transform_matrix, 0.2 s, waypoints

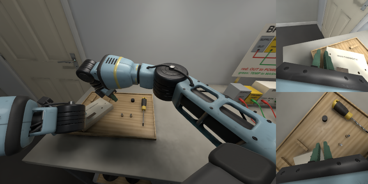R 634 -85 83, 11 -38 -92, -92 -40 5, 12. L 581 144 87, 68 39 -61, 49 -87 -1, 12. Base. Head -25 36. Camera 211 -37 424, 73 -34 -59, -42 -91 0
right matrix: 0.385 -0.916 0.114 0.634 -0.835 -0.398 -0.381 -0.085 0.394 0.051 -0.918 0.083; gripper: 0.012
left matrix: 0.537 0.493 0.685 0.581 0.299 -0.870 0.392 0.144 0.789 -0.006 -0.615 0.087; gripper: 0.012
base: 0.000 0.000 0.000
head: -0.437 0.628

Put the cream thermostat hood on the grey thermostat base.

right matrix: 0.636 -0.691 0.343 0.652 -0.587 -0.722 -0.367 -0.083 0.501 0.032 -0.865 0.083
left matrix: 0.537 0.493 0.684 0.581 0.300 -0.870 0.392 0.143 0.788 -0.005 -0.615 0.087
